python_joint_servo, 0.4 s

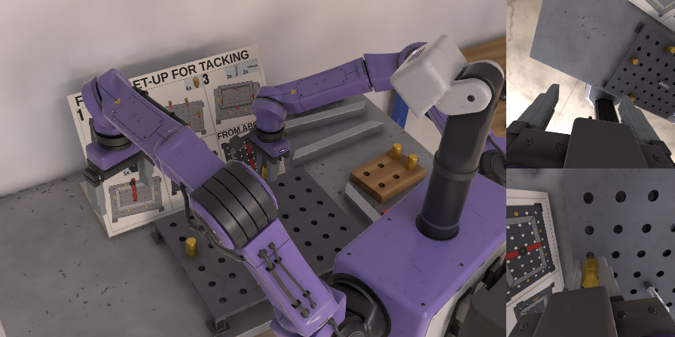R joints 111 29 51 84 91 78 -61, 566 -173 107, -1 0 -100, -99 13 1, 24. L joints 161 18 13 85 8 -96 40, 519 275 376, 0 0 -100, 0 -100 0, 94. Torso joints 747. Base. Camera -244 767 1226, 50 -55 -66, -72 -69 3
right.servo_j([1.943, 0.506, 0.898, 1.466, 1.593, 1.370, -1.068])
right.gripper.move(0.024)
left.servo_j([2.810, 0.308, 0.225, 1.485, 0.138, -1.670, 0.694])
left.gripper.move(0.094)
torso.move(0.747)
base.move(0.000, 0.000, 0.000)

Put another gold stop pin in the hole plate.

right.servo_j([1.910, 0.497, 0.898, 1.454, 1.585, 1.337, -1.049])
right.gripper.move(0.000)
left.servo_j([2.812, 0.309, 0.225, 1.486, 0.138, -1.670, 0.694])
